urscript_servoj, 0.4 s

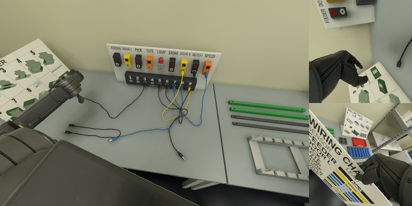R joints 42 112 -43 65 108 -72 -7, 288 -726 1273, -16 11 -98, 83 -52 -19, 0, tips 12 34 104, 17 43 105, 3 43 104, -11 41 103, -23 41 91. L joints -25 55 16 104 -2 -54 6, 415 612 1023, 0 82 -57, -100 0 0, 14, tips 13 -20 104, 13 -58 105, 5 -37 62, -8 -34 55, -18 -33 50. Torso joints 872. Base. Head 23 54. Camera 118 27 1532, 53 23 -81, 39 -92 0
servoj([0.7276, 1.9609, -0.7512, 1.1394, 1.8894, -1.2534, -0.1243]) # right
rq_move(255) # right
set_thumb([0.012, 0.034, 0.104]) # right
set_index([0.017, 0.043, 0.105]) # right
set_middle([0.003, 0.043, 0.104]) # right
set_ring([-0.011, 0.041, 0.103]) # right
set_little([-0.023, 0.041, 0.091]) # right
servoj([-0.4280, 0.9677, 0.2754, 1.8207, -0.0323, -0.9351, 0.1037]) # left
rq_move(210) # left
set_thumb([0.013, -0.020, 0.104]) # left
set_index([0.013, -0.058, 0.105]) # left
set_middle([0.005, -0.037, 0.062]) # left
set_ring([-0.008, -0.034, 0.055]) # left
set_little([-0.018, -0.033, 0.050]) # left
set_torso([0.872])
set_base([0.000, 0.000, 0.0000])
set_head([0.4005, 0.9509])

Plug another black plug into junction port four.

servoj([0.7278, 1.9625, -0.7501, 1.1399, 1.8901, -1.2550, -0.1244]) # right
set_thumb([0.014, 0.065, 0.086]) # right
set_index([0.016, 0.020, 0.091]) # right
set_middle([0.003, 0.038, 0.102]) # right
set_ring([-0.010, 0.037, 0.101]) # right
servoj([-0.5301, 0.8702, 0.3393, 1.8965, -0.1044, -0.9615, 0.1456]) # left
rq_move(211) # left
set_index([0.013, -0.057, 0.105]) # left
set_middle([0.005, -0.036, 0.062]) # left
set_base([0.000, 0.000, -0.0002])
